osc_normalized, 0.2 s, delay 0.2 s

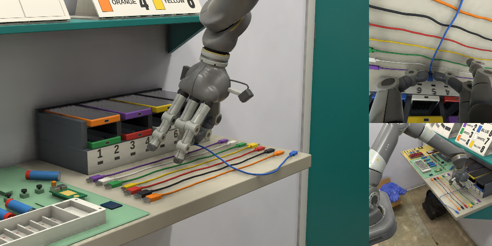R 675 186 35, 23 11 -97, -23 97 6, 8, tips 0 -17 158, 30 94 176, 0 15 161, -30 105 172. Camera -204 1061 352, 70 -68 -22, -70 -72 -1

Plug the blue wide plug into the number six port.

[0.025, -0.019, -0.017, 0.000, 0.000, 0.000, 1.00, 0.000, 0.000, 0.000, 0.000, 0.000, 0.000, 0.000, 0.000, 0.000, 0.000, 0.000, 0.000]
